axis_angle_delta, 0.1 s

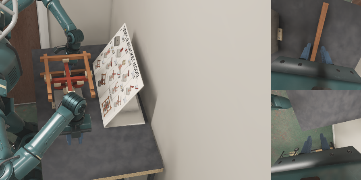R 330 -372 1071, 0 0 -100, 100 -1 0, 28. L 369 198 876, -21 0 -98, 0 100 0, 34. Base. Camera 233 -1152 2200, 24 64 -73, 96 -24 11

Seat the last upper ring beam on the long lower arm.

left position: -0.1 0.1 -0.8; rotation: -0.15 -0.98 0.12 0.1
